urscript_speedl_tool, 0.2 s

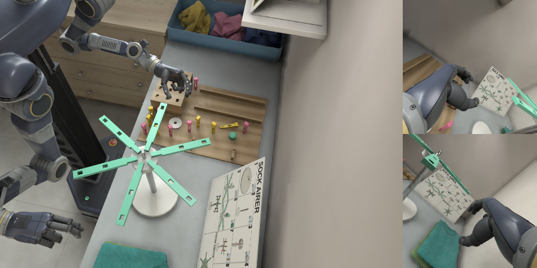R -332 846 188, 56 81 -17, 82 -57 0, 70, tips 15 4 125, 24 89 126, 6 89 125, -10 40 66, -21 39 60. L -57 868 683, 22 20 -95, -97 0 -23, 47, tips 16 -16 124, 24 -78 126, 6 -78 125, -10 -40 66, -22 -39 59. Base. Camera 1893, 3 86 51, 100 -3 0

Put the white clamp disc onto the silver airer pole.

speedl(in_tool([0.000, 0.000, 0.000, 0.00, 0.00, 0.00]), a=5) # right
rq_move(67) # right
set_thumb([0.000, 0.000, 0.000]) # right
set_index([0.000, 0.000, 0.000]) # right
set_middle([0.000, 0.000, 0.000]) # right
set_ring([0.000, 0.000, 0.000]) # right
set_little([0.000, 0.000, 0.000]) # right
speedl(in_tool([-0.004, -0.043, -0.020, 0.17, -0.38, 0.50]), a=5) # left
rq_move(130) # left
set_thumb([0.000, 0.000, 0.000]) # left
set_index([0.000, 0.000, 0.000]) # left
set_middle([0.000, 0.000, 0.000]) # left
set_ring([0.000, 0.000, 0.000]) # left
set_little([0.000, 0.000, 0.000]) # left
set_base([0.000, 0.000, 0.00])
